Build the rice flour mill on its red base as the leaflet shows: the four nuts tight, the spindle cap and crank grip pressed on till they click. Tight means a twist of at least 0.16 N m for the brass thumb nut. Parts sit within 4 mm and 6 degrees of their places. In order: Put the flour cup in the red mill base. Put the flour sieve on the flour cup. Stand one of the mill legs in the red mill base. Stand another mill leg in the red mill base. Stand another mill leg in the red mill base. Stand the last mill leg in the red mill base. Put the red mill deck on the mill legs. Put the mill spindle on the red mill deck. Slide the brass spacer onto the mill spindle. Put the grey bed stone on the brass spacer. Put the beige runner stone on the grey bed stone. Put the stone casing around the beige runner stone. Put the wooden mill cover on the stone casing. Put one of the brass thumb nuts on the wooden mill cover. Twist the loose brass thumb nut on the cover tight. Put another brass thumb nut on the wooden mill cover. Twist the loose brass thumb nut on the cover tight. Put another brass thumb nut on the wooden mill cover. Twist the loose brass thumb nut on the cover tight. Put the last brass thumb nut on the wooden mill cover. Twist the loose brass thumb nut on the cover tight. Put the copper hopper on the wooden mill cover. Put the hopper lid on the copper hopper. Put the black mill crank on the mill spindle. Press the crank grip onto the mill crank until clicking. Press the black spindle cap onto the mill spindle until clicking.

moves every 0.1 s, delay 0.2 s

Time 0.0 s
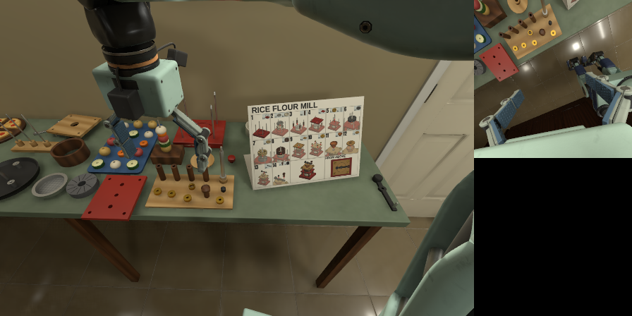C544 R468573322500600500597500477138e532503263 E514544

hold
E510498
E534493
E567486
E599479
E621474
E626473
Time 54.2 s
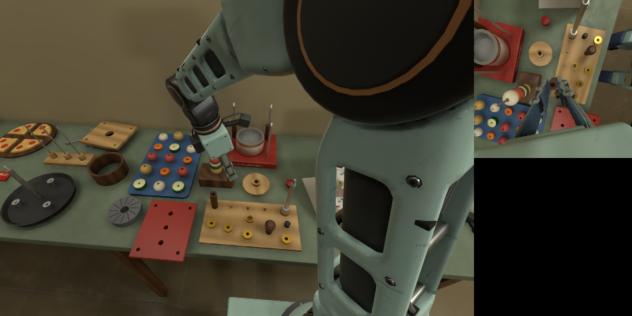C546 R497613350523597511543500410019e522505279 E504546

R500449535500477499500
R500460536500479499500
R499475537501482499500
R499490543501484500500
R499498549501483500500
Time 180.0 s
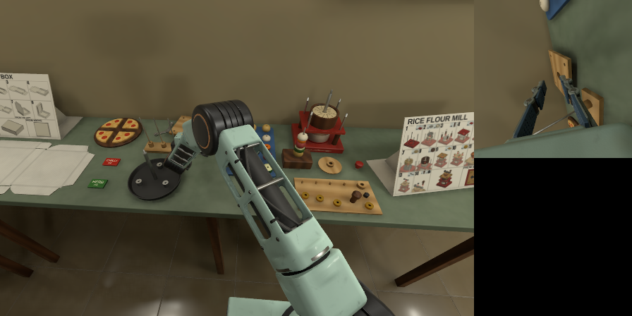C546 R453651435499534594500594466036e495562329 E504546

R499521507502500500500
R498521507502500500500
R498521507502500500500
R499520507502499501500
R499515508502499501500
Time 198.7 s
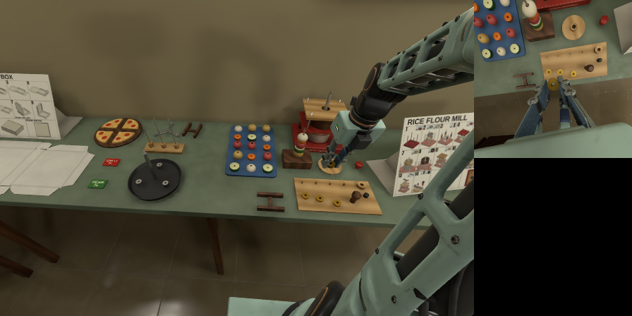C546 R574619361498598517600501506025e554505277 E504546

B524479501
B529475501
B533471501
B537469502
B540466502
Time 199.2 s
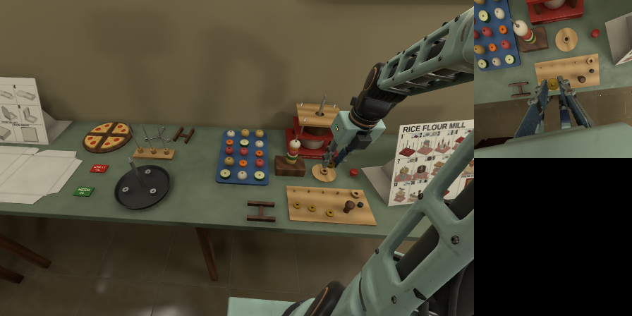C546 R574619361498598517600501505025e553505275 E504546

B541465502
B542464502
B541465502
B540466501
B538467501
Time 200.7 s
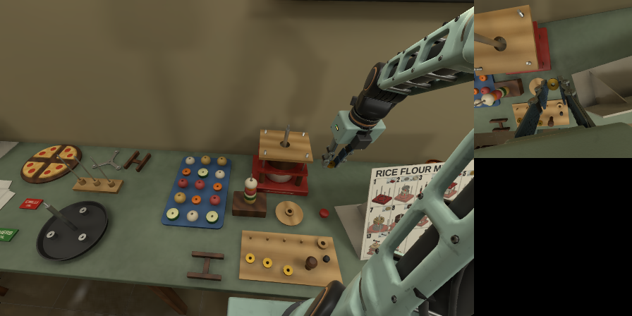C546 R574619361498598517600502505025e554505277 E504546

hold
R494498502500495500500
R486497504501488500500
R477495506501481500500
R470493508500475500500
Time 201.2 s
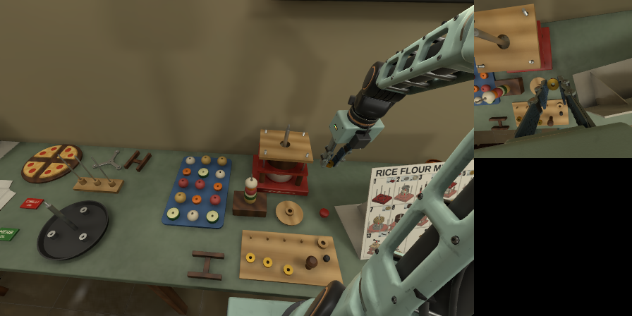C546 R572618361497598517599501511025e554505277 E504546

R463492510500470500500
R459492512501466500500
R457492515501465500500
R457494519501465501500
R456497525501464501500
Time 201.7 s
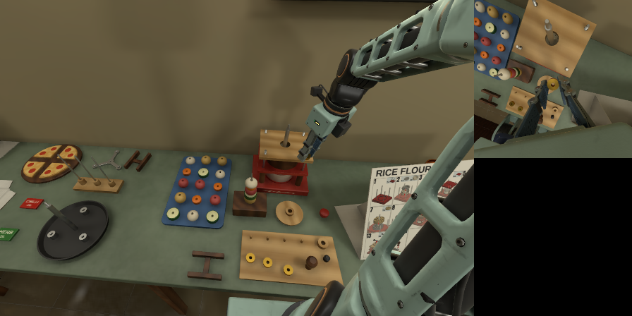C546 R553615367489598514579500561025e554506279 E504546

R457499530501466501500
R460500535501468500500
R468502538501472500500
R480502539501479501500
R492502537500487501500
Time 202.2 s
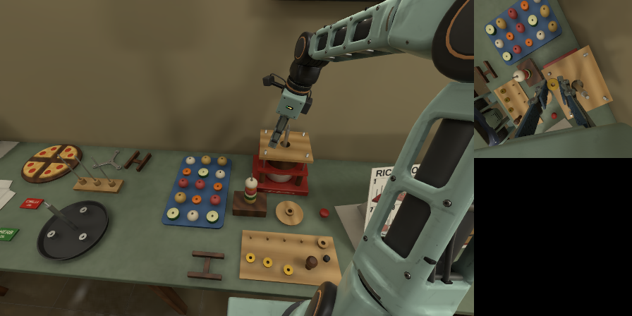C546 R531613382482598505527500596025e559514296 E504546

R500502534501492500500
R503502532501495500500
R504501526501497500500
R503501520501497500500
R501500511
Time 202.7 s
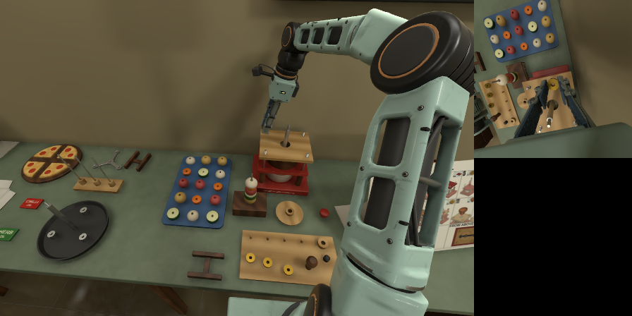C546 R528614401480598501506501600025e560529316 E504546

hold
hold
hold
hold
hold
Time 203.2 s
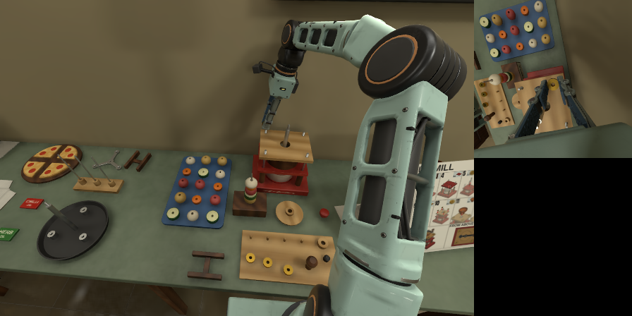C546 R529614405480598501504500600025e559533320 E504546

hold
R499500500
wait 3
R502504504
R504509508501500499500
R504512507
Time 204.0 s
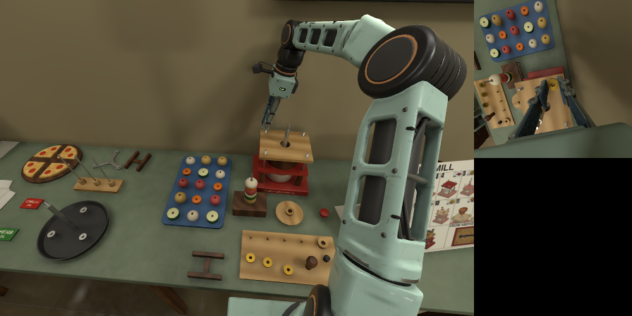C546 R528614405480598501504500600025e559533320 E504546

R502511503
R500510501
R500510500
R500509500
R500507500500503500500
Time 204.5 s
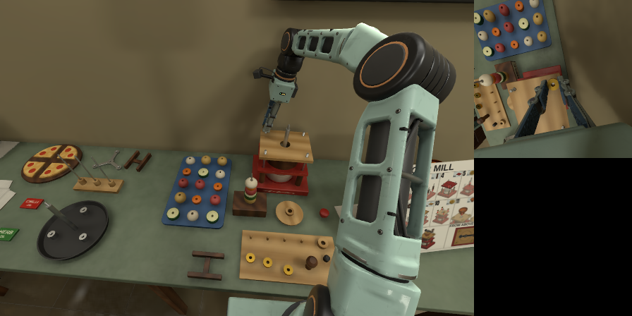C546 R530619408481598502504499600025e560536323 E504546

R500504499500520500500
R500502499500537500500
R500502499500545500500e491481486
R500501499500547500500
R500501499500546500500
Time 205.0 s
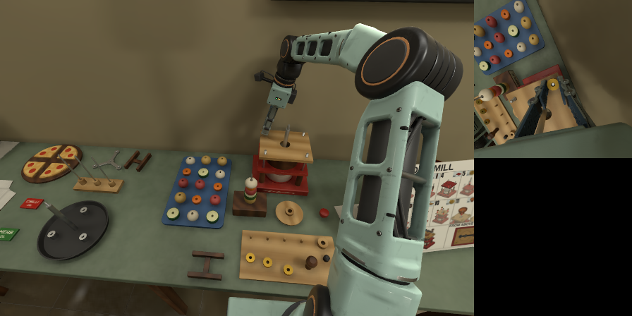C546 R530622408482598507532499595025e558533320 E504546

R500501499500547500500
R500501499500547500500
R500501499499547500500
R500500499499547500500
R500500499500546500500
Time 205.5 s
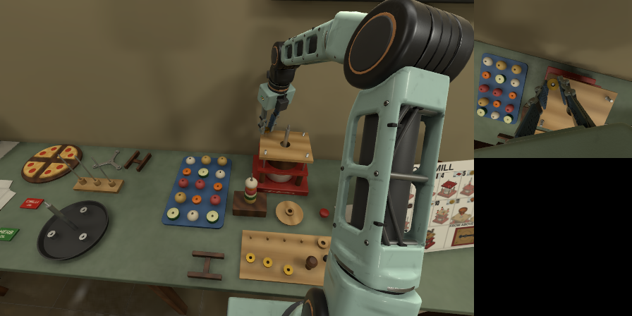C546 R529622408494598519594499534025e547524314 E504546

R500500500500546500500
R500500500500546500500
R500499500500548500500
R500499500500547500500
R500499500501546500500
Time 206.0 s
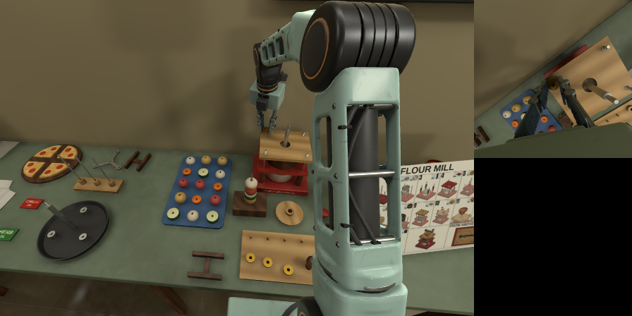C546 R529623408511598516585499448025e533524315 E504546

R500499500501546500500e487516513
R500499501501547500500
R500499501501544499500
R500499500501527499500
hold
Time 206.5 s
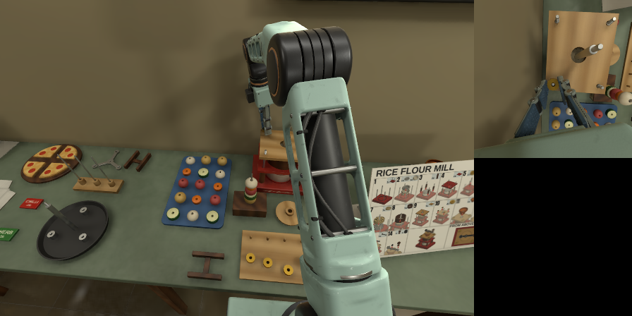C546 R529623408519598501513499401025e524533322 E504546

R500499500501501500500
hold
R500499500501497500514
R500498500501479500511
R500498500500461500500
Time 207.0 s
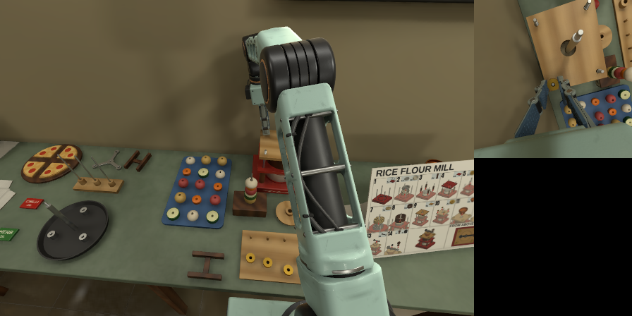C546 R529623408519598497489499401025e522536325 E504546

R500499499500453500500
R500500500500452500500
R500499500500452500500
R500499500499451500500
R500499500499451500500
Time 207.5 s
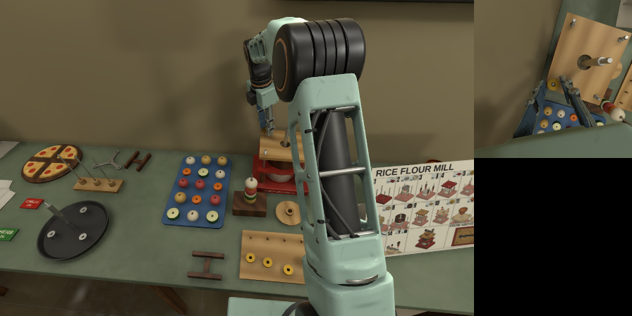C546 R529622408517598510553499415036e527528318 E504546

R500500500499451501500
R500500500499452501500
R501500501500452500500
R500500500500452500500e530503501
R500501500500452500500
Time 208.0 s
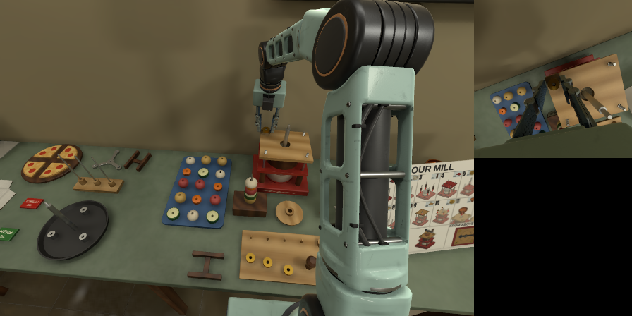C546 R529622408503598519600499492036e539523314 E504546

R501501500499452501500
R500501500499452500500
R500500501500451500500
R500500500500454501485
R500501500499469501500
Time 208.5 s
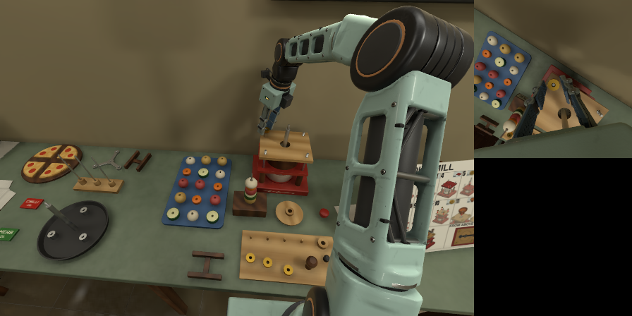C546 R529622408487598514567499574036e554528317 E504546

R500501500
R499500500500513499500
R500500500501534499500
R500500500501543500493
R500500500500544500500
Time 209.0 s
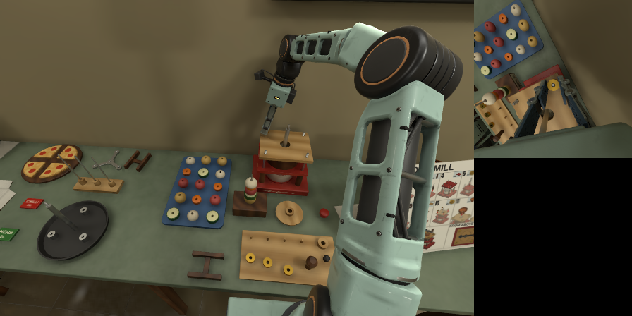C546 R529622408483598507536500593027e558533320 E504546

R500500500500543500504
R500500500500543500500
R499500500500544500500
R499499500500544500500
R499499500500543500500
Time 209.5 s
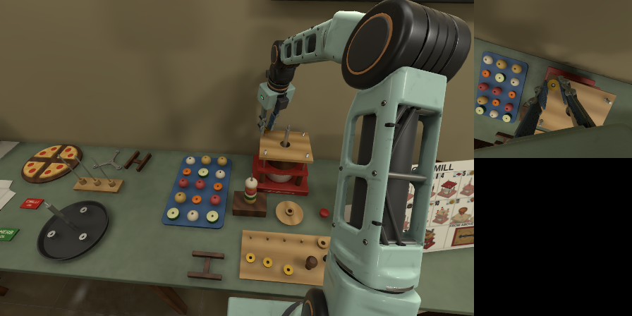C546 R529622408494598519593499537027e547524314 E504546

R499499499500544500500
R499499499500544500500e481505504
R499499499500544500500
R499499499501543501500
R499499499501544501500
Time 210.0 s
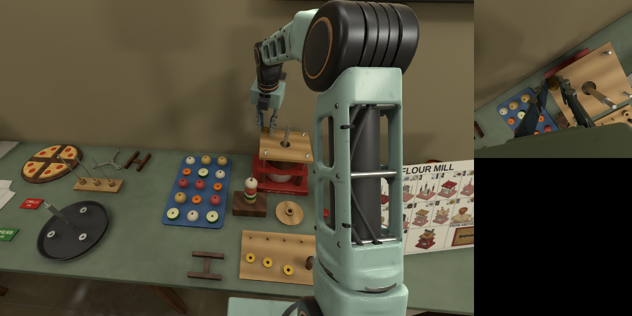C546 R529622408510598517589498455026e534524315 E504546

R498499500501544500500
R498499500501544500500
R498499500501543500500
R498499500501541500500
R498499500501525500500
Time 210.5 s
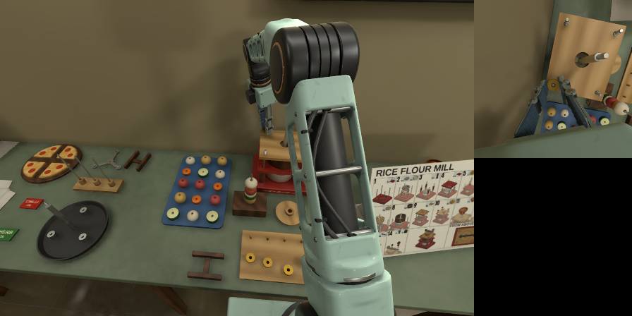C546 R529622408519598504528499404026e525531321 E504546

R498499500501508500500
hold
hold
R498499500500477501515
R498499500500456501509
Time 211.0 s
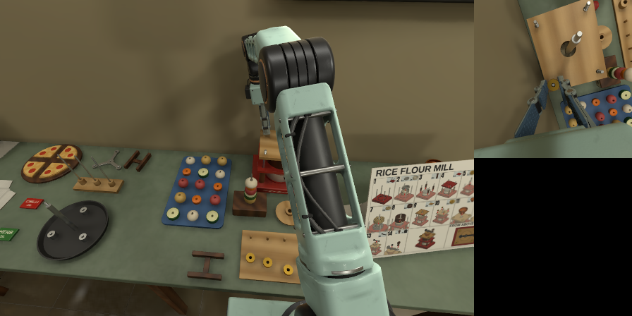C546 R529622408520598497488499401026e522536325 E504546

R500499499500449500500
R501500500499448500500
R500500500499448500500
R501500500499449500500
R500500500499448501500
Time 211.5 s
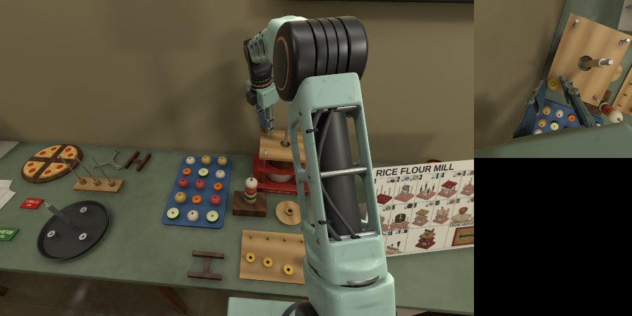C546 R529622408516598511557499418036e527527318 E504546

R500500500499449501500
R501500500500449500500e531498497
R501499500500448500500
R500500500499448500500
R500501501499448501500
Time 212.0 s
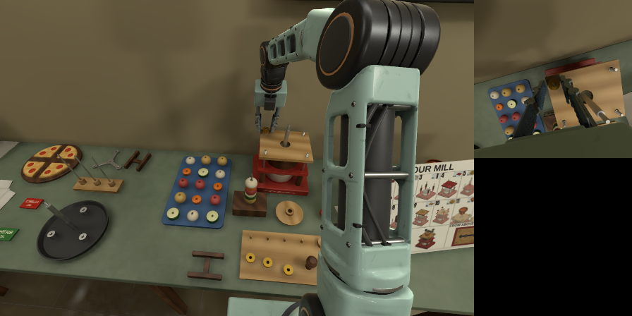C546 R529622408501598519600499501036e541523314 E504546

R500501500499449501500
R500500500500449500500
R499501500500448500500
R499501500500452501485
R501501501500468500500
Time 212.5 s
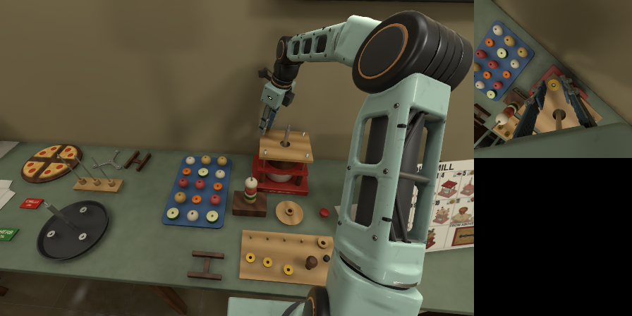C546 R529621408485598511554499584036e555529318 E504546

R501500500500489500500
R500500500500517500500
R500500500500541500500
R500500500500551500493
R500500500500552500504
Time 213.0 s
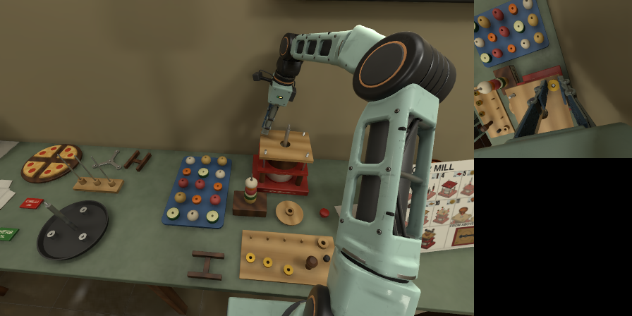C546 R529622408481598504520499598027e559534321 E504546

R500499500500552499500
R500499499499552500500
R499499499500553500500
R499499499500553500500e474495498
R499499499500552500500
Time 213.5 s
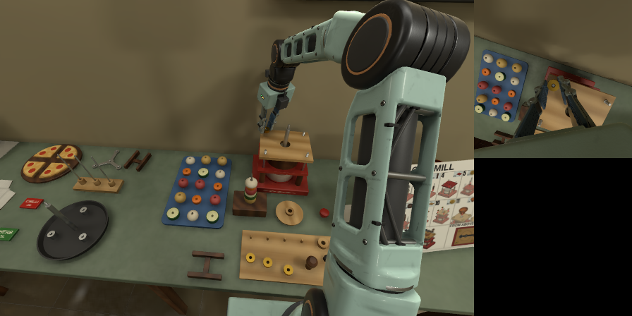C546 R529622408494598518593499538026e547524314 E504546

R499499499500552500500
R498499499500552500500
R498499499500552501500
R498499499501552501500
R498499499501551500500
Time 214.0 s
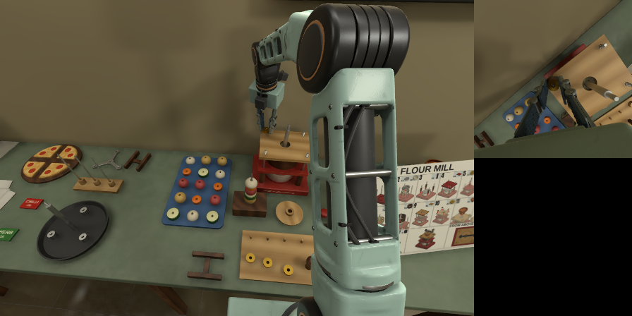C546 R529622408512598515582499442026e532525316 E504546

R497499499501551500500
R497499499501549500500
R497499500501530500500
R497499500501510500500
hold
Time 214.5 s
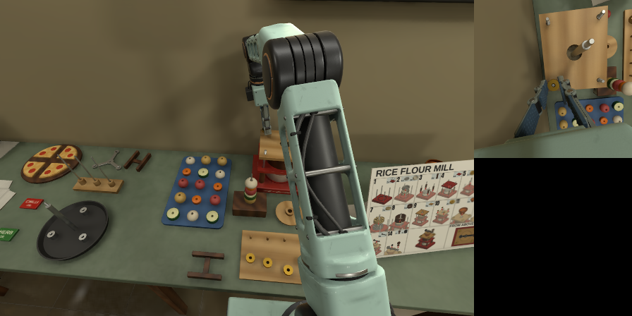C546 R529622408519598499498499400026e522535323 E504546

hold
R498499500499479500514
R499499500499458500510
R500499500499450500500
R501500500499449500500
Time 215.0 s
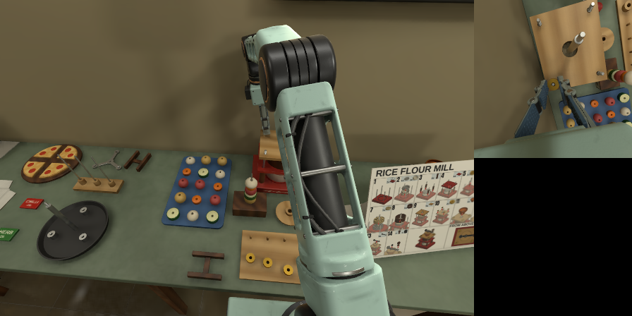C546 R529622408520598500501500400028e522534323 E504546

R501500500500451501500
R500500500500450501500e526486489
R500500500499450500500
R501500500499449500500
R500501500499450500500
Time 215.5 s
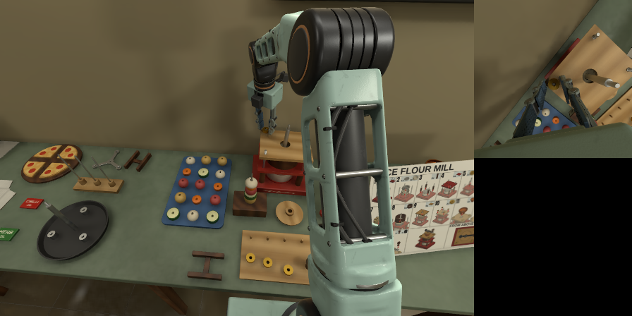C546 R529622408511598516582500443036e532525316 E504546

R500500500500451500500
R500500500500450500500
R500500500499450500500
R500501500499450501500
R500501500499450501500
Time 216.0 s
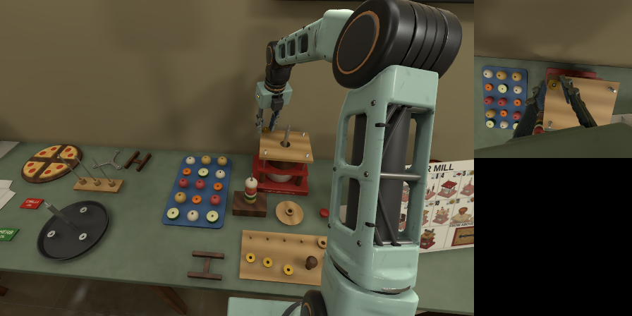C546 R529622408495598519594498535036e546524314 E504546

R501500500500450500500
R500500500500452500485
R500501500500469500500
hold
R500500500500516500500
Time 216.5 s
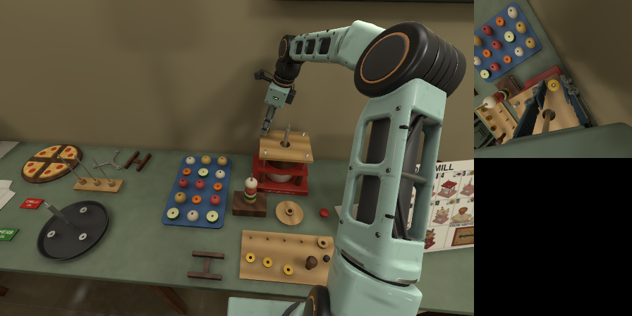C546 R529622408482598506527499596035e558533321 E504546

R500500500500540500500
R500500500500550500500
R500500500500551500494e481482487
R500500499500552500500
R499500499500550500500
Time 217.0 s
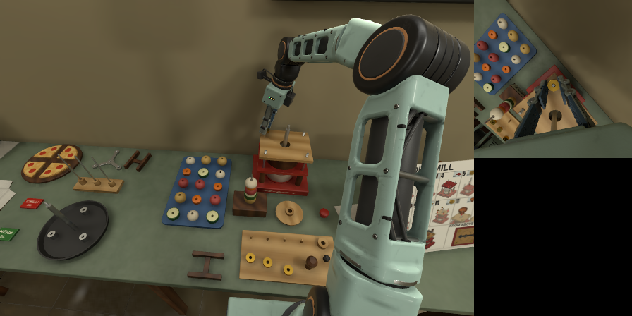C546 R529622408485598513560499580026e554529318 E504546

R499499499499551500500
R499499499500551500500
R499499500500552500500
R499499500500552501500
R498499499501551501500
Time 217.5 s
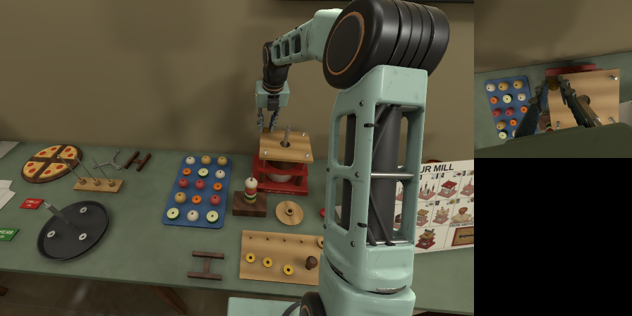C546 R529622408502598519600499495025e540523314 E504546

R498499499501551500500
R498499500501550500500
R498499500501551500500e485517514
R498499500501551500500
R497499500502547500500
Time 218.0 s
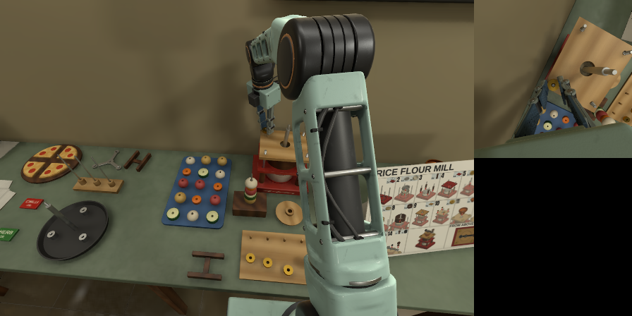C546 R529622408517598509552499414025e526528318 E504546

R497499500502529500500
R497499500501510500500
hold
hold
R498499500500479501514
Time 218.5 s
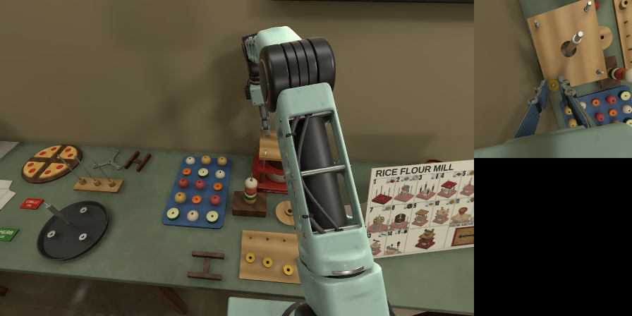C546 R529623408520598497489499401025e522536325 E504546

R498499500500458501510
R500499499500451500500
R501500500500451500500
R500500500499451500500
R500500500499452500500
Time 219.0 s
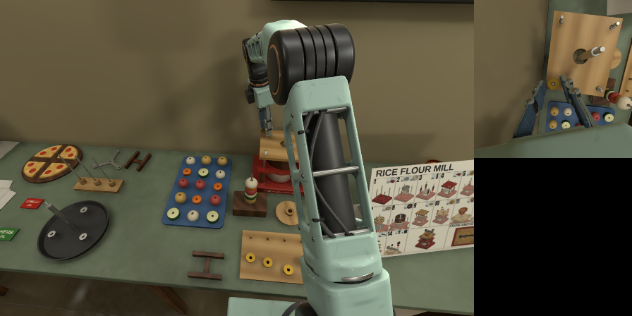C546 R529622408518598507537500407036e525530320 E504546

R500500500500451500500
R501500500500451500500
R500500500499451500500
R500500500499450500500
R500500500499452501500
